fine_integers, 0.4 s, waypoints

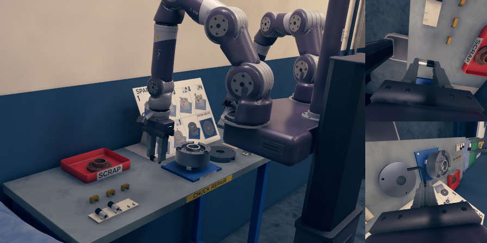R 388 -161 144, -2 70 -71, -1 71 71, 5. L 329 255 137, 0 1 -100, 100 3 0, 38. Base. Camera -486 1050 616, 64 -71 -30, -73 -68 7
38844,-16145,14375,310,-28950,-11941,453,32888,25478,13706,-21896,-22493,-85,3770,0,0,0

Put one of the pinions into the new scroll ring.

38844,-16215,14382,308,-28942,-11964,0,33078,10270,13823,-21898,-22500,-6,3180,1,-4,-1
